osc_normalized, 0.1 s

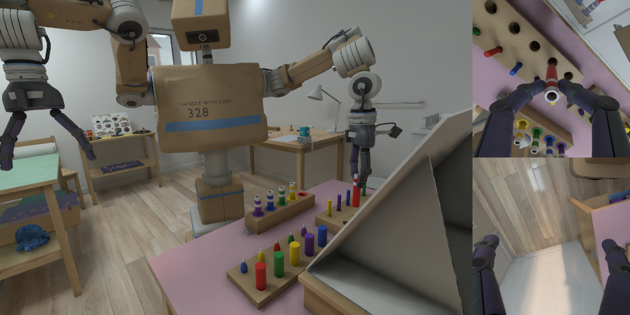R 398 -402 269, 0 0 -100, 0 100 0, 126, tips 0 -74 146, 0 74 147. L 470 292 135, 0 0 -100, 91 -42 0, 12, tips 0 15 146, 0 -13 146. Base. Camera 940 -156 364, -94 25 -25, 27 96 -6

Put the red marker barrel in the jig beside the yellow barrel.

[0.000, 0.000, 0.000, 0.000, 0.000, 0.000, -1.00, 0.000, 0.000, 0.000, 0.000, 0.000, 0.000, -0.090, -0.041, 0.082, 0.000, 0.000, 0.000, 1.00, 0.000, -0.007, -0.001, 0.000, 0.012, -0.006, 0.000, 0.000, 0.000]
